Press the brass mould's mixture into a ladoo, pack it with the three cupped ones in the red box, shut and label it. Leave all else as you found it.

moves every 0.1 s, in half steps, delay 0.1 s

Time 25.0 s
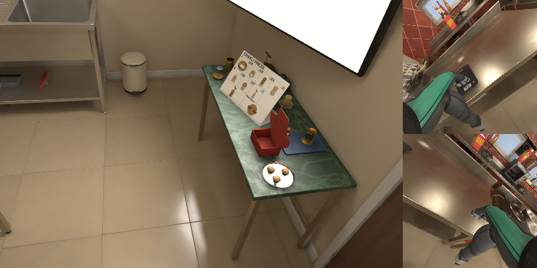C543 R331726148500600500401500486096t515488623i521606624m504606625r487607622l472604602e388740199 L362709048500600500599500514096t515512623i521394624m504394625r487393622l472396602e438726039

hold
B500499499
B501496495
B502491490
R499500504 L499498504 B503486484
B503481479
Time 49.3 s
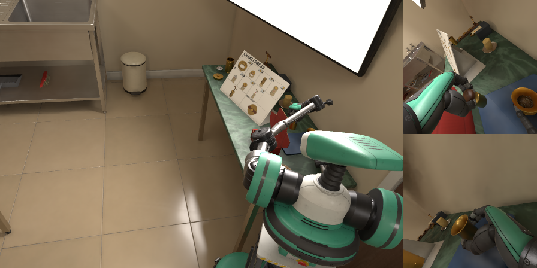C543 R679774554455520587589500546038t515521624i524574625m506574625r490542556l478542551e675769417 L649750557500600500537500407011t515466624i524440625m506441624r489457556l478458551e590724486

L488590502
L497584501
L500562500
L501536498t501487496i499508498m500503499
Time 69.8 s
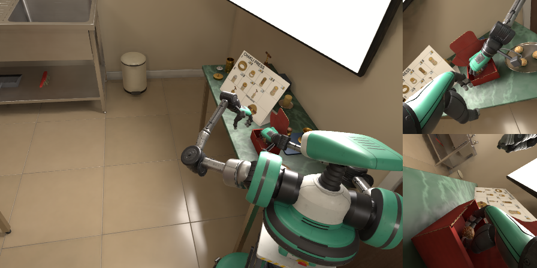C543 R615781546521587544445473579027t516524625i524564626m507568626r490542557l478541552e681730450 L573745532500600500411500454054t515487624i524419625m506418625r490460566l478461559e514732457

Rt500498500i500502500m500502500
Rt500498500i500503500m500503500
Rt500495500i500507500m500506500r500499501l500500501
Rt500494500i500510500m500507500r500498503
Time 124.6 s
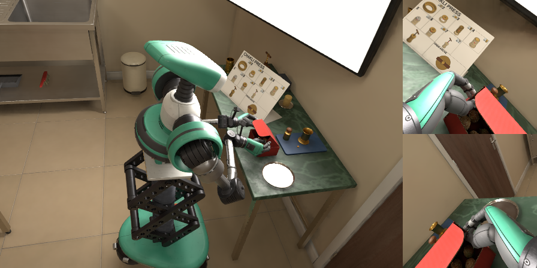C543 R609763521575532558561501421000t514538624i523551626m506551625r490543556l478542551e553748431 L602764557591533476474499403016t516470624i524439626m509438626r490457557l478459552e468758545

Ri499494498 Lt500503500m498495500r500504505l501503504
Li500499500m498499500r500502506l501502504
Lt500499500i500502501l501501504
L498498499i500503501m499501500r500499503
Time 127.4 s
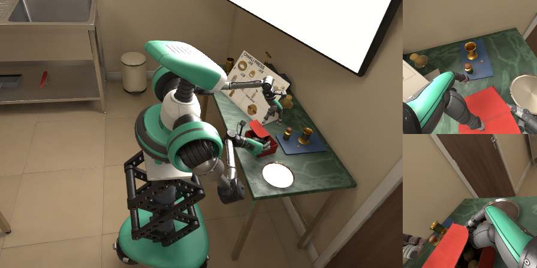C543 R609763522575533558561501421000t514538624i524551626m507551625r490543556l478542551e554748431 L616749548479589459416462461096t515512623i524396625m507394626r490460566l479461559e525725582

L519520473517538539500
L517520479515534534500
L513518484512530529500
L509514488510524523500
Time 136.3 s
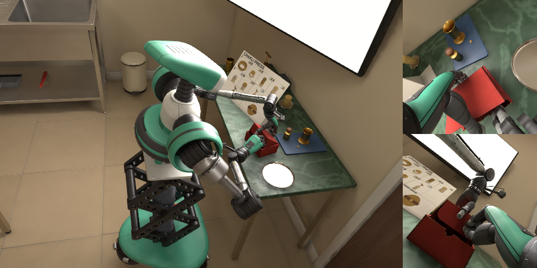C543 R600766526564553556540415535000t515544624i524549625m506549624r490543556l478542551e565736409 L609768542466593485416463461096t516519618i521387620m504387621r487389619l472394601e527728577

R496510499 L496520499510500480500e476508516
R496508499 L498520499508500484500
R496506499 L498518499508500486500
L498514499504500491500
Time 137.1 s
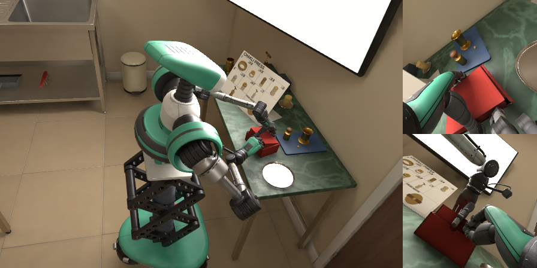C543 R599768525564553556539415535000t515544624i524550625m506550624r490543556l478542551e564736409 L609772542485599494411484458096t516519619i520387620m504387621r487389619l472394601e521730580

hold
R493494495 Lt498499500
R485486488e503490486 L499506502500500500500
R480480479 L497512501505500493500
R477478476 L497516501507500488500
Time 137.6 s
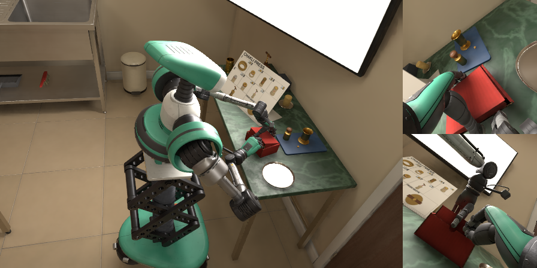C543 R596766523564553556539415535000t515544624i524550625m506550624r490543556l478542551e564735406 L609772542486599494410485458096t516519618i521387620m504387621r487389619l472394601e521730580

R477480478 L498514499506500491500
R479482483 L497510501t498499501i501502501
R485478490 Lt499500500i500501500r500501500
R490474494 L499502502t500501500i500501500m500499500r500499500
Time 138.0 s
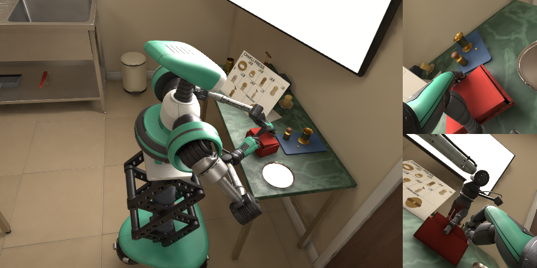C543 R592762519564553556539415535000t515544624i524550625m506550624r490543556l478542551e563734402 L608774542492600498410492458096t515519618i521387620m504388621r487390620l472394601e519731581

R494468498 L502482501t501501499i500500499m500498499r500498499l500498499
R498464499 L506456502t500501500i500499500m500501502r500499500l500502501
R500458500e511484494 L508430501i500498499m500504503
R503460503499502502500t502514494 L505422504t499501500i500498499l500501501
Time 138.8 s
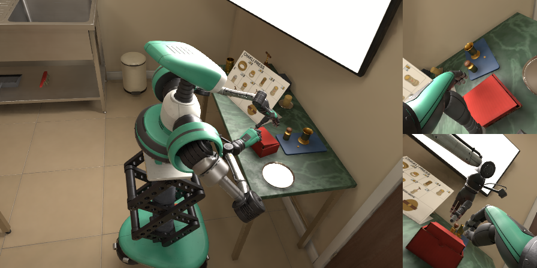C543 R593756525561565545552424539006t515538624i525557626m506559625r490542559l479541553e566735413 L609754549493600497409492458096t515518619i521387619m504391624r487389620l472395601e520724586

R518536568478522534500t500484500i498515499m500514500e504512605 L497456568500500500500t500497502i500503502
R515532555481518531500m500507500r500500502e497508589 L497464557503498503500t500495503i500505503
R506518533488512519500r500500502l500500501e497504557 L498478533i500504502
Lt500493502i500504502m500502500
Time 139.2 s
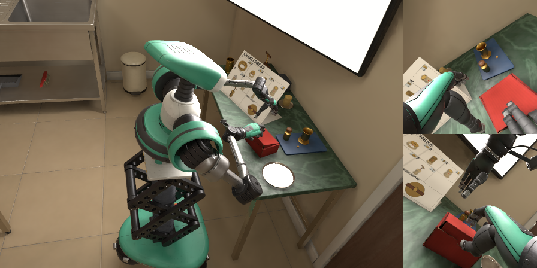C543 R597764538549583526573445540046t515517624i523577625m506577625r490540565l479539559e567736430 L608745562492600497410491458096t515514622i521391622m504394626r487393621l472397603e517719590

R500500500 L500498500t500499500i500502501m500500499
Lt500496501i500502500m500501500
Lt500501500i500502501r500501500l500499500
Lt500502500i500501501m500499500l500499499
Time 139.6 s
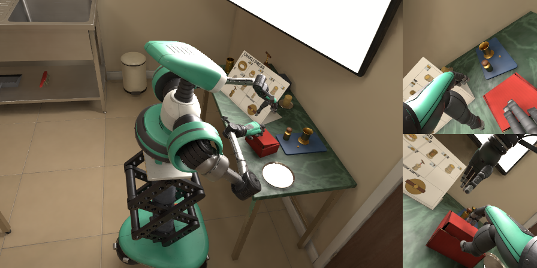C543 R597764538549584525574446539047t515516624i523578625m506577625r490540566l479539559e567736431 L608745562492600498410491458096t515510623i521395624m504395625r487393621l472397603e517719590

R503508488 Li500500501
R511522466499498504500
R514530460498498506500
R506526474497500507500
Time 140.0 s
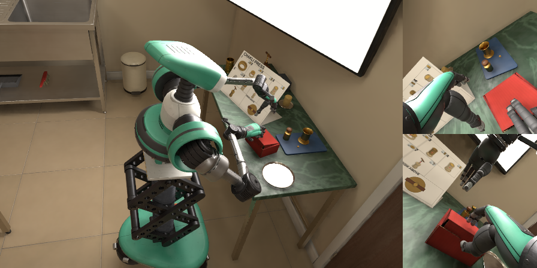C543 R598767534547585524575447540047t515516624i523578625m506577625r490540566l479539559e566737425 L608745562492600497410491458096t515513623i521396625m504394625r487394621l472396602e517719590

R497522490497500507500
R496520499496500509500
R498520499497500507500
R498516499m500498500
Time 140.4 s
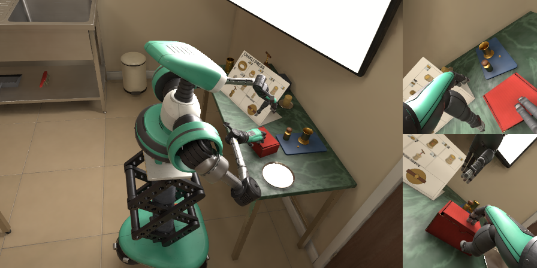C543 R598771532542588523577452541047t515516624i523578625m506579625r490540566l479539559e566737425 L608745562492600498410491458096t515513623i521397625m504394625r487394621l472396602e517719590

R498512499
hold
R500500500497500501500m500497500e506492500
R501486498
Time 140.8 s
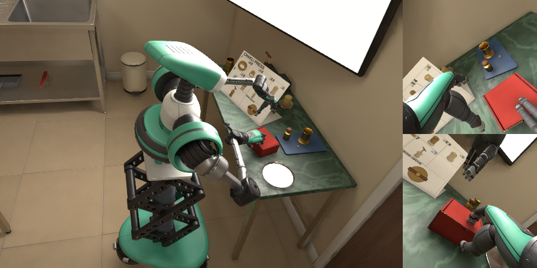C543 R598773532542588523578452541048t515516624i523578625m507580625r490540566l479539559e566737425 L608745562492600498410491458096t515513623i521397625m504394625r487394621l472396602e517719590

R501460498m499495499
R503432499m500499499
R500434500m500501500
R500464500
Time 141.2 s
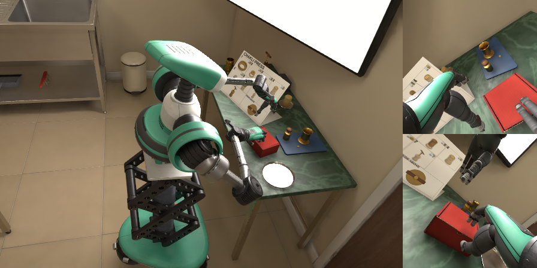C543 R598763531542588522578453542046t515516624i523578625m506576625r490540566l479539559e568735425 L608745562491600498410491458096t515513623i521397625m504394625r487394621l472396602e517719590

L500500500
hold
hold
R500498500
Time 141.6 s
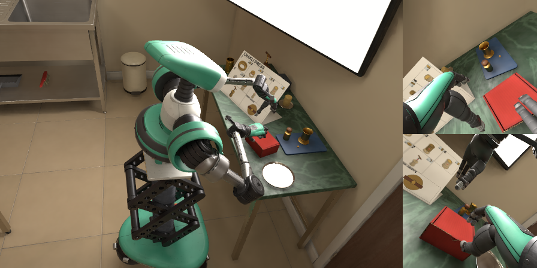C543 R598761531541588522578453542046t515516624i523578625m506577625r490540566l479539559e568734425 L608745562491600498410491458096t515513623i521397625m504394625r487394621l472396602e517719590

Li501498499r500508502l500501501
Li502498499m501500500r500532497l501518507
Li503497499m502500500r501559474l505550500
Lr503554449l507562473
Lr499529454l504541454
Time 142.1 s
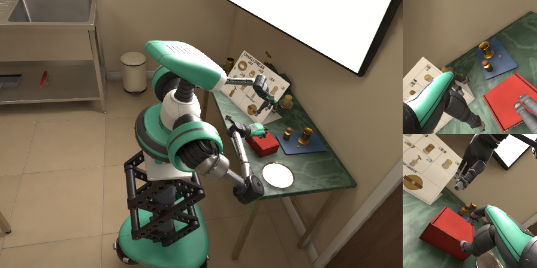C543 R598761531542588522578453542046t515516624i523578625m506577625r490540566l479539559e568734425 L608745562492600498410491458096t515512623i523398625m506394625r491445606l476434607e517719590

Lr501506473l502514463
Lr501500494l500499483
Lr500500498l500500494
R503496488501500503500e508492486 L489496517492504499500t500495501i500505500m500506500r500499497l500500496
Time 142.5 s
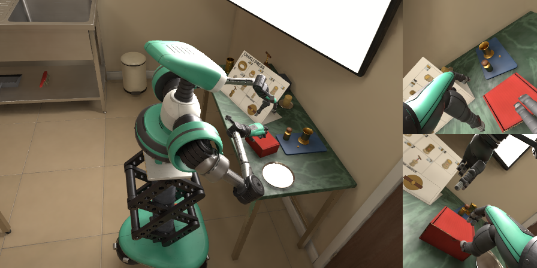C543 R598761531542588522578453542046t515516624i523578625m506577625r490540566l479539559e568734425 L608745562492600498410491458096t515513623i524396625m506394625r490460569l478461562e517719590

R511492468500498504500e510486463 L468488548480512496500t500489501i500511500m500512500
R521488448502496507500e508482441 L448482578466520493500t500488501i500510500m500512500r500500498
R525486437501496509500e503478428 L432480596457522494500t500487500m500512500e381458556
R530488430501496509500e500474423 L425480604455520495500t500487500i500507499m500512500
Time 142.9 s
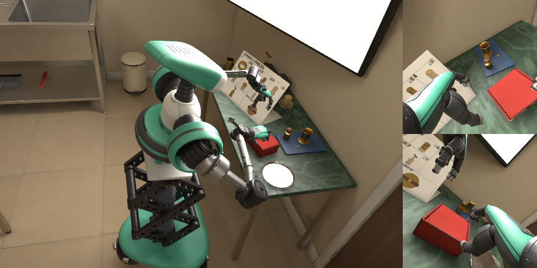C543 R601759524538590523579456543046t515516624i523578625m506577625r490540566l479539559e570732418 L601743573493598482406488469079t515501624i524408626m506406625r490460566l478461559e506717597

R538488425501498509500e497470419 L423478607457518494500t500487500i500511500m500512500
R540492426501498509500e493468424 L425480602463514490500t500487500i500511500m500512500
R537492433502498507500e490468432 L427482592470510488500t500489500i500512500m500512500
R532494442500498506500 L430484580478508489500t500490500i500512500m500512500
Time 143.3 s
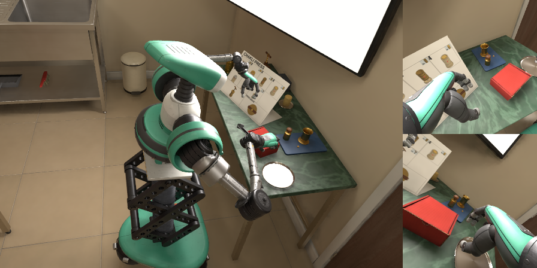C543 R608757509532592524581460544046t515516624i523578625m506577625r490540566l479539559e569726402 L585739593495590456402487484049t515485624i524420626m506422625r490460566l478461559e482706604

R526496450e492484471 L441486563485506490500t500492500i500507500m500505500e451362504
R523496458499498504500e491478462 L452488550491502490500t500498500i500506500m500504500e472360495
R522500459e491476464 L455490549495498491500t500497500
R526498456499498504500e491474464 L449488553495498490500
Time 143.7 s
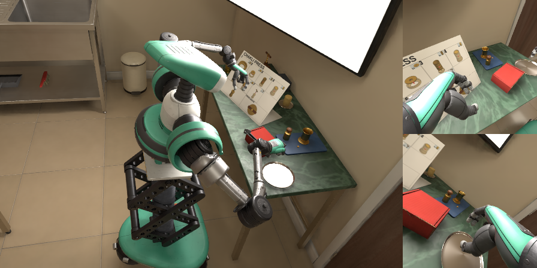C543 R614756498528593524581463545046t515516624i523578625m506577625r490540566l479539559e567720390 L573736607501585448401494488031t515477624i524431626m506431625r490460566l478461559e470676605

R532500446e488472461 L429486566498498482500t501492499i500505499m500505499r500499498l501499499
R542496437497500503500 L412482581503496475500t500498500i500501500m500501500r500499500l501500500e442470477
R543494435497500503500 L409480584510494474500t500501500i500499500m500499500r500500501e432490475
R541496439496500505500 L412484575515494474500l500500501e430512477
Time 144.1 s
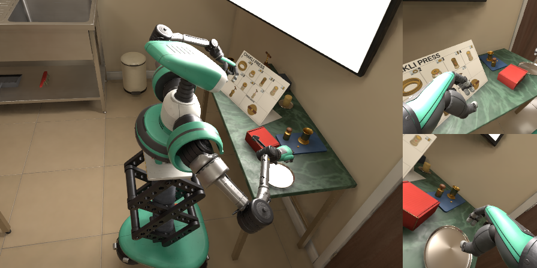C543 R622756486526594523582466547046t515516624i523578625m506577625r490540566l479539559e564713381 L557732622516586451402510485025t515473624i524433625m506433625r490459566l479461559e459670600

R541498441495502502500 L418484571519494473500e426528475
R541500439495502502500 L420488567524494471500e426542471
R540500436495500502500 L417490568530492469500e429552468
R541500434493500502500 L409490572533492466500e431562462
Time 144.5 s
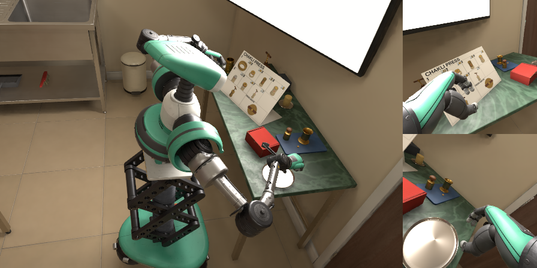C543 R630756475524595519583469547046t515516624i523578625m506577625r490540566l479539559e562709377 L542730636534587465406530483028t515474624i524432625m506432625r490460566l479461560e447674596

R540498436493502502500 L403486576536492463500e438576461
R536498441495502502500 L402488575538494463500e453594462
R532498446496502500500 L409490572534494468500e474602473
R529496449496502500500 L420492565528498472500e501594486
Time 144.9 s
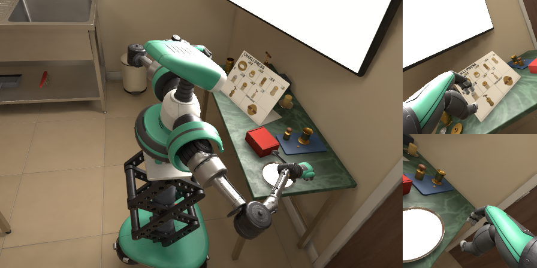C543 R638756462523596515583472548046t515516624i523578625m506577625r490540566l479539559e559704373 L523727652558581490419557490028t515475624i524432625m506431625r490460567l479461560e435690588

R527498453 L430492558521500478500e520578499
R524498456497500501500 L439492551514502482500e532558511
R518496466 L455494538507502488500e533534515
L477498519e520514510
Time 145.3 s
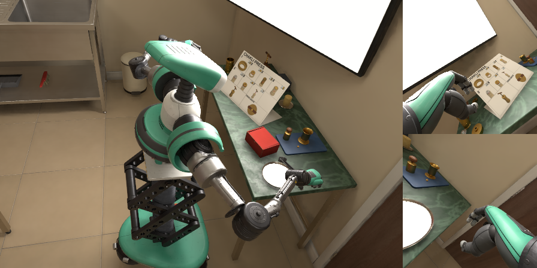C543 R643755451523596513584474548046t515516624i523578625m506577625r490540566l479539559e557701370 L508725665571571501429571499028t515475624i524432625m506431625r490460567l479461560e439708587

R501500496 L493498506
R500502500
hold
hold
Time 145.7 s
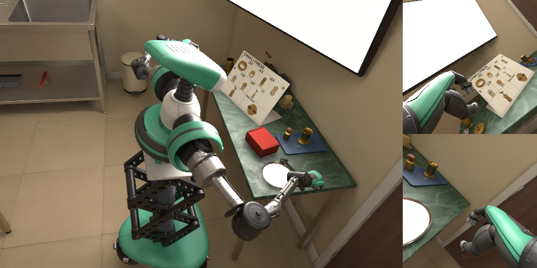C543 R643756451523596513584474548046t515516624i523578625m506577625r490540566l479539559e556701370 L508725666571571501429571499028t515475624i524432625m506431625r490460567l479461560e440709588

hold
L500498500
hold
L502498501
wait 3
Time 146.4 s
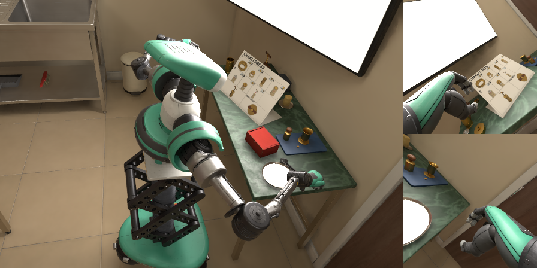C543 R643755451523596513584474548046t515516624i523578625m506577625r490540566l479539559e557701370 L508725666571571501429571499028t515475624i524432625m506431625r490460567l479461560e440709588

L497498501
L497494503502500501500
L496486505501500503500
L495480507502498507500
L494472509502498507500
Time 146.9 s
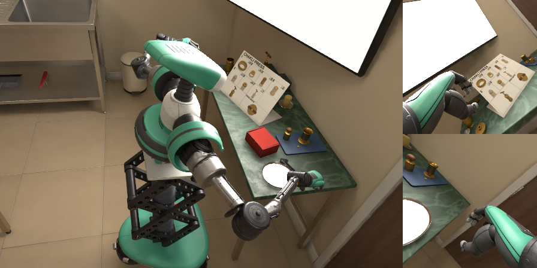C543 R643755451523596513584474548046t515516624i523578625m506577625r490540566l479539559e557701370 L507723667569572502428569499028t515475624i524432625m506431625r490460567l479461560e440707589

L494466510501498509500
L496460511501498509500
L497454512502498512500e500462511
L501446513501498513500e505456515
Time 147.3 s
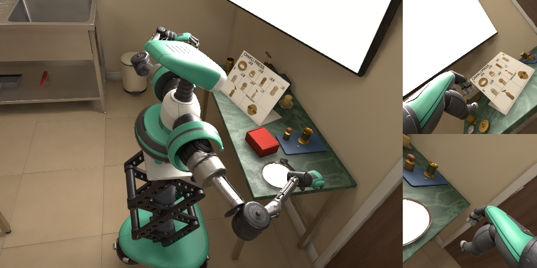C543 R643755451523596513584474548046t515516624i523578625m506577625r490540566l479539559e557701370 L506716669565576503424565499028t515475624i524432625m506431625r490460567l479461560e440703590

Re502498501 L508442512501498513500e510456517
Re502498501 L513440510501498513500e513456516
L520440508500500515500e519456518
Re498504499 L530438505500500515500e525456518
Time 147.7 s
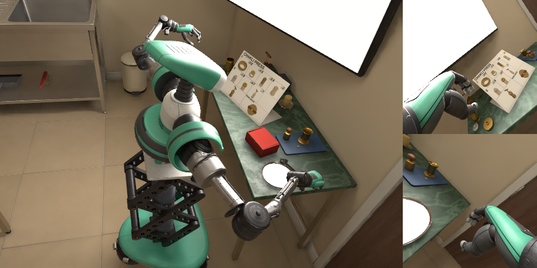C543 R643755451523596513584474548046t515516624i523578625m506577625r490540566l479539559e557700370 L508703672555583504417555499028t515475624i524432625m506431625r490460567l479461560e443692594

L539442505498500516500e529458518
L548448499496498516500e532462521
L557448497495498513500e537462521
L563462493492500514500e542470519
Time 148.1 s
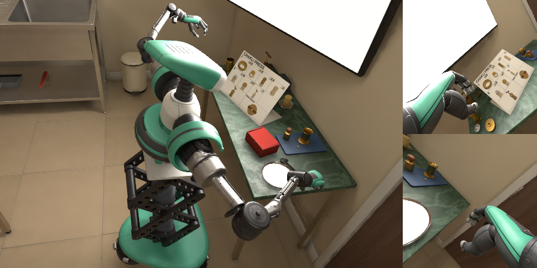C543 R643755451523596513584474548046t515516624i523578625m506577625r490540566l479539559e556701370 L516693672547588502412547497028t515475624i524432625m506431625r490460567l479461560e448685597

L571470489489500513500e548476521
L573480488487500512500e548480519
L574496486485498511500e551492518
L575508484481496510500e551500518
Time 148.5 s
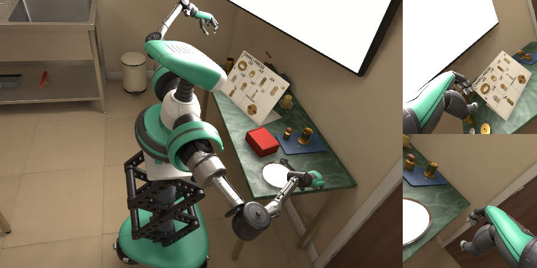C543 R643755451523596513584474548046t515516624i523578625m506577625r490540566l479539559e557701370 L530687670538592494408538494028t515475624i524432625m506431625r490460567l479461560e457680601

L573526484476496512500e552510514
L567532483473494509500
L558546484471494508500
L550558483471494508500e541536510
